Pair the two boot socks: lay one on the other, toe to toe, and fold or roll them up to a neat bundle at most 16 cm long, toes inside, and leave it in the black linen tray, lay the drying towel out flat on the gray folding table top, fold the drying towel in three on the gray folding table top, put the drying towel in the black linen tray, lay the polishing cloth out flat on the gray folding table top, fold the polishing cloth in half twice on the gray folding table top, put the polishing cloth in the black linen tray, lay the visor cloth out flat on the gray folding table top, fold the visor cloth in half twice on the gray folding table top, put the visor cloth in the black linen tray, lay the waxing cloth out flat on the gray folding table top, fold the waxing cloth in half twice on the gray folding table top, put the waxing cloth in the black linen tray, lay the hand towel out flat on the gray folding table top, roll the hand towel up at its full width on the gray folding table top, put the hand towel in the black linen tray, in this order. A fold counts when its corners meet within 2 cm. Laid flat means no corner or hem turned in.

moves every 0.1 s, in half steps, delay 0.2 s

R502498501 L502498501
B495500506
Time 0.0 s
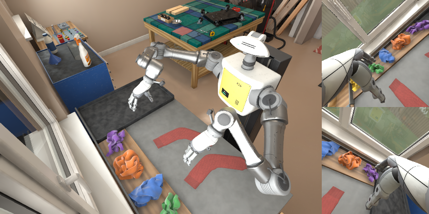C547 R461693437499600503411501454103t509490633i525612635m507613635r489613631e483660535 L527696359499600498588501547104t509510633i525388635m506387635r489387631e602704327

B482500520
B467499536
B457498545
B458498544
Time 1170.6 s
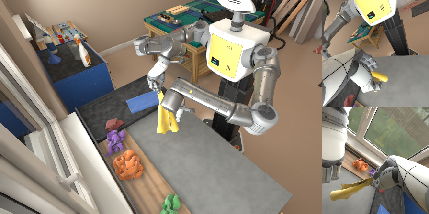C547 R485666438499600502419501441000t517544635i527555636m507553637r489551631e462645524 L512683407499600502477502403045t514480634i524418635m506418636r489418631e585645364

Rt502522491
Rt502522491
Rt502522491
Rt502522491
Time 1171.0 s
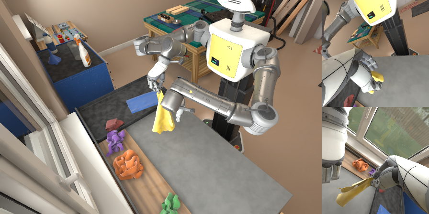C547 R485666438499600502419501441000t517544635i527555636m507553637r489551631e462645524 L512683407499600502477502403045t514480634i524418635m506418636r489418631e585645364

Rt502522491
Rt502522491 L506490499500498500500
Rt502522491 L511474491500492500500
Rt502522491 L518460481500482500500
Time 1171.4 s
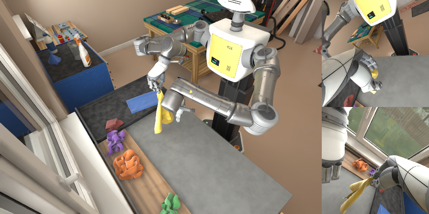C547 R485666438499600502419501441000t517544635i527555636m507553637r489551631e462645524 L512683407499600502477502403045t514480634i524418635m506418636r489418631e585645364

Rt502522491 L524450473500474500500
Rt502522491 L526458469500470500500
Rt502522491 L525478468500468500500
Rt502522491 L521496473500466500500
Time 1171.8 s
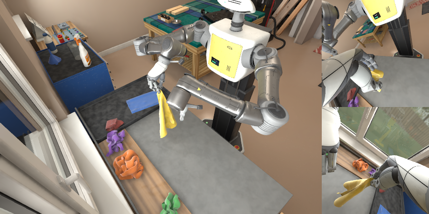C547 R485666438499600502419501441000t517544635i527555636m507553637r489551631e462645524 L515674402499600502491502400045t514480634i524418635m506418636r489418631e591641362

R500498503t502522491 L522502476500466500500
Rt502522491 L522502479500468500500e550490488
Rt502522491 L522502479500468500500
Rt502522491 L522504479500468500500
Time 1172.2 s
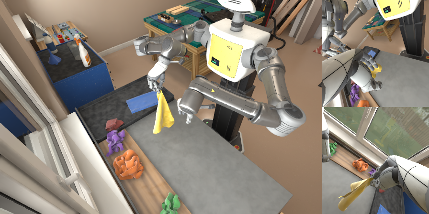C547 R485666438499600502419501441000t517544635i527555636m507553637r489551631e462645524 L520674396499600502516502401045t514480634i524418635m506418636r489418631e603639358

Rt502522491 L521506480500468500500
Rt502522491 L521508483499468502500
Rt502522491 L520508485499468502500
Rt502522491 L517506485500468500500
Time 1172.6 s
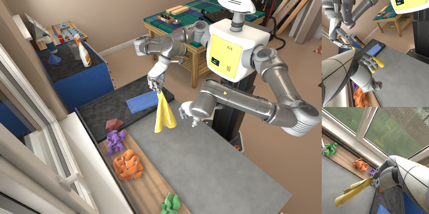C547 R485666438499600502419501441000t517544635i527555636m507553637r489551631e462645524 L524675392499600501539502408045t514480634i524418635m506419636r489418631e614637357

Rt502522491 L517508485500468500500
Rt502522491 L516508487500468500500
Rt502522491 L515510489500468500500
Rt502522491 L513510492500468500500
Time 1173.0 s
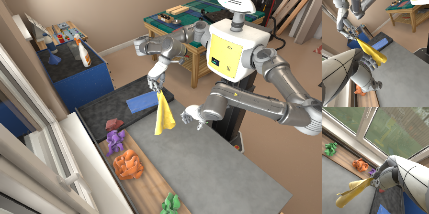C547 R485666438499600502419501441000t517544635i527555636m507553637r489551631e462645524 L528677388498600500560501420045t514480634i524418635m506419636r489418631e625636356

Rt502522491 L510508492499468502500
Rt502522491 L509508494502468501500
Rt502522491 L509508494504468501500e527490504
Rt502522491 L506510495507470500500
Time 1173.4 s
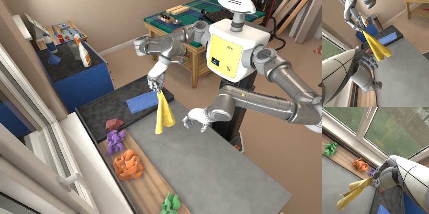C547 R485666437499600502419501441000t517544635i527555636m507553637r489551631e462645524 L530679385498600500577501436045t514480634i524418635m506419636r489418631e633634357

Rt502522491 L506510495512470501500
Rt502522491 L506512495516472499500
Rt502522491 L507514493518472498500
Rt502522491 L506512495517472500500
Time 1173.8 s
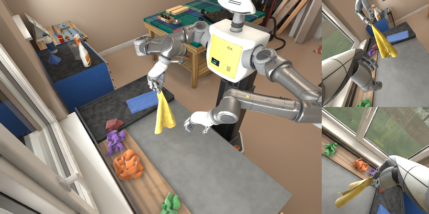C547 R485666438499600502419501441000t517544635i527555636m507553637r489551631e462646524 L531682384498600507589505455045t514480634i524418635m506419636r489418631e640633358

Rt502522491 L506514495516472499500
Rt502522491 L505514496516474499500
Rt502522491 L505516496517474500500
Rt502522491 L505516496517472500500
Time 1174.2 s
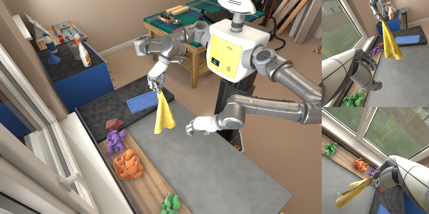C547 R486666437499600502419501441000t517544635i527555636m507553637r489551631e462646524 L532685382496598519597508475045t514480634i524418635m506419636r489418631e644633359

Rt502522491 L505518496517472500500
Rt502522491 L507518497516472499500
Rt502522491 L507518497516472499500
Rt502522491 L507520497517472500500
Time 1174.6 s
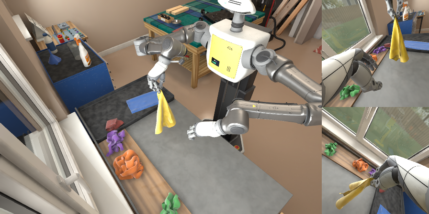C547 R485666437499600502419501441000t517544635i527555636m507553637r489551631e462646524 L533689381492595531599510496045t514480634i524418635m506419636r489418631e649634360

Rt502522491 L506522499517474500500
Rt502522491 L503522500518474498500
Rt502522491 L503522500518472498500
Rt502522491 L503522500516472499500
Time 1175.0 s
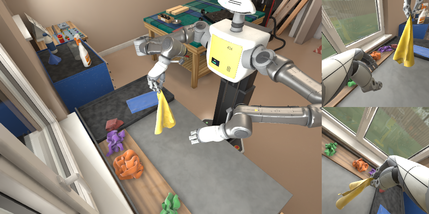C547 R486666438499600502419501441000t517544635i527555636m507553637r489551631e462646524 L534693380485590540598508517045t514480634i524418635m506419636r489418631e653635361

Rt502522491 L504524501516472499500
Rt502522491 L504522501516474499500
Rt502522491 L502516501512480501500
Rt502522491 L500510503507488500500
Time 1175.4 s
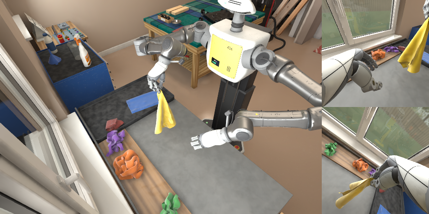C547 R485666438499600502419501441000t517544635i527555636m507553637r489551631e462646524 L534699379478585548593503538045t514480634i524418635m506419636r489418631e655638361

Rt502522491 L499504504503494500500
Rt502522491
Rt502522491
Rt502522491
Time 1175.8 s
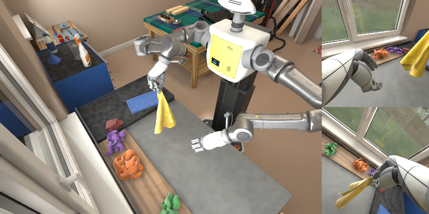C547 R485666437499600502419501441000t517544635i527555636m507553637r489551631e462646524 L534701379474583550589501545045t514480634i524418635m506419636r489418631e657642362

Rt502522491
Rt502522491
Rt502522491
Rt502522491
Rt502522491
Rt502522491
Rt502522491
Rt502522491
Rt502522491 L499498504
Rt502522491
Rt502522491
Rt502522491
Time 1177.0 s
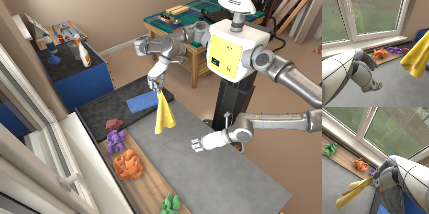C547 R485666437499600502419501441000t517544635i527555636m507553637r489551631e462646524 L534701379474583550589501545045t514480634i524418635m506419636r489418631e657642362

Rt502522491 L500498503
Rt502522491 L499498504t500498500i501501500m500502500r500501500
Rt502522491 L494502515503498502500t501494500i501505500m500506500r500505500
Rt502522491 L486508527507494505500i500508500
Rt502522491 L480516540510490507500i500505500m500506500r500505500
Rt502522491 L472520551510488510500t501496500i500505500m500505500r500505500
